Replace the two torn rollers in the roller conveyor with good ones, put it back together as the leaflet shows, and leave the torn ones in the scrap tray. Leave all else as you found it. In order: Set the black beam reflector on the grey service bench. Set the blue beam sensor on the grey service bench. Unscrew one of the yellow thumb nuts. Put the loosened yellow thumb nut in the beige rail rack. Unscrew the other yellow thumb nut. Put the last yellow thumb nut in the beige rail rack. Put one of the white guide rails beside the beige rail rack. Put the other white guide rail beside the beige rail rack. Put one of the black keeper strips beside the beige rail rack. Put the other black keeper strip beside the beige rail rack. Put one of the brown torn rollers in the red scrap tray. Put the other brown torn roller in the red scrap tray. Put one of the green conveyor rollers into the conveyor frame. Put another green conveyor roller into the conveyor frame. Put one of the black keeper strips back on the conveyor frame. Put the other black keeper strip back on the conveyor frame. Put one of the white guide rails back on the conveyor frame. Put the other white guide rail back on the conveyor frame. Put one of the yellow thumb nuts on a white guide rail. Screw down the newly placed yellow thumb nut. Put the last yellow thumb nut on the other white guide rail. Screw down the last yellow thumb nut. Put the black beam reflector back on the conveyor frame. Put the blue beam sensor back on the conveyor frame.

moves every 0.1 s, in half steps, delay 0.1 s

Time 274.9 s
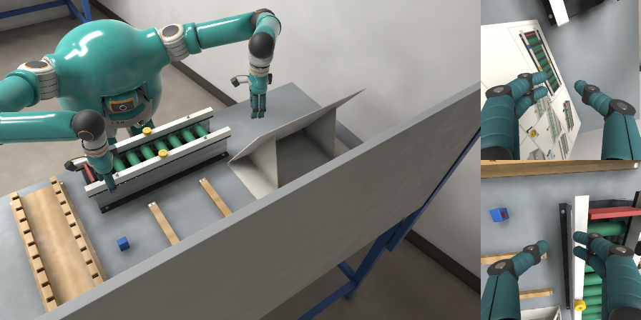C549 R419710411496600507446491584033t500474645i512524647m488525647e347659414 L522698483500600500483500599036t500527646i512474646m488474646e529662554

R536552408
R535550410
R529544423495498498500e548520497
R523536440
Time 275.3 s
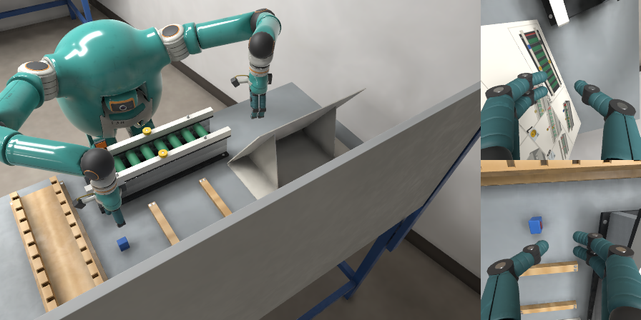C549 R426721391496600506445493583033t500474645i512524647m488525647e358666412 L522698483500600500483500599036t500527646i512474646m488474646e529662554

R513518467
hold
hold
hold
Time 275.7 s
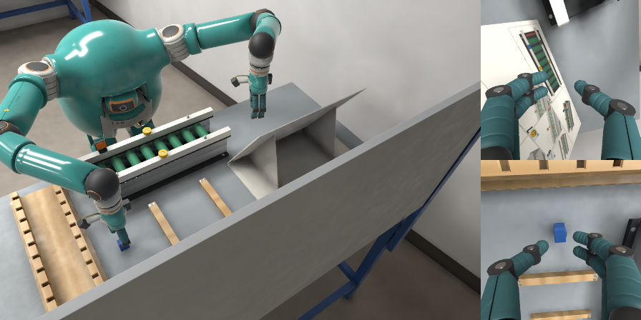C549 R430726383497600504444495583033t500474645i512524647m488525647e363669412 L522698483500600500483500599036t500527646i512474646m488474646e529662554

R499520498
R497540499
R498548501
R500540500t500504500i500496500m500495500
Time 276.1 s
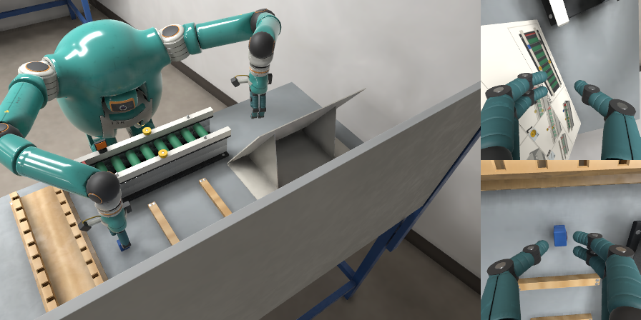C549 R429730383497600504444495583033t500474645i512524647m488525647e363671411 L523698483500600500483500599036t500527646i512474646m488474646e529662554

R500530500t500508500i500493500m500492500
R500516500t500507498i500494498m500494498
Rt500502500i500497500m500497500
R500502500t500504500i500496500m500495500
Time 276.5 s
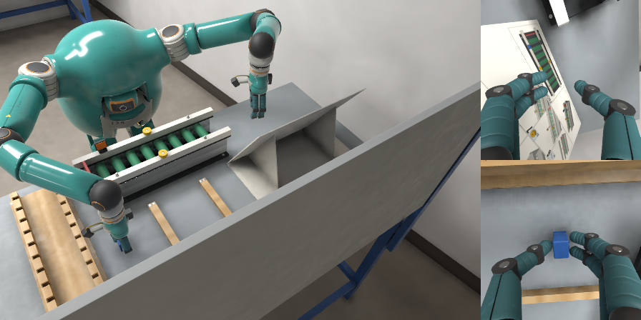C549 R429737383497600504444495583021t500481645i512519646m488519646e362674411 L523698483500600500483500599036t500527646i512474646m488474646e529662554

Rt500503501m500497501
Rt500502500i500498500m500499500
Rt500510496i500492497m500492497
Rt500520490i500485493m500484493
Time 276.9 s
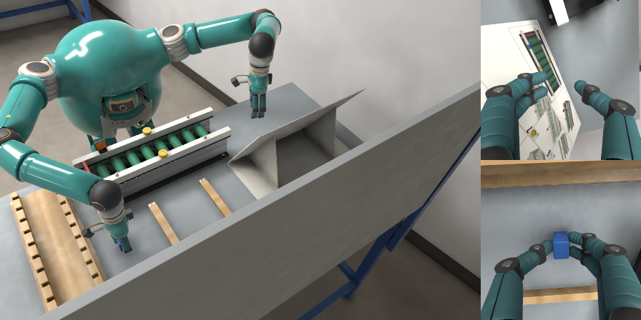C549 R429737383497600504444495583017t500482646i512517647m488517647e362674411 L522698483500600500483500599036t500527646i512474646m488474646e529662554

R500496500t500525486i500480491m500480490
R499478503m500480491
R500456511t500525487i500480492m500479491
R494436534
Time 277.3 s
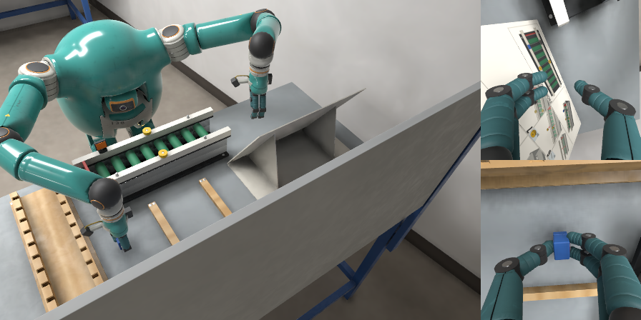C549 R429734383497600504444495583014t500485644i512516646m488515646e362673411 L523698483500600500483500599036t500527646i512474646m488474646e529662554

R487422558
R483420575i500479491
R483426585
R481432592
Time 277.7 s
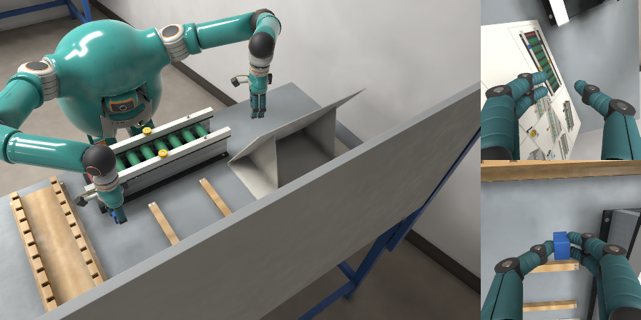C549 R426718397498600503444496583013t500485644i512516646m488515646e356665412 L522698483500600500483500599036t500527646i512474646m488474646e529662554

R480436595502502499500e471458513
R480444595
R480456591
R484482572
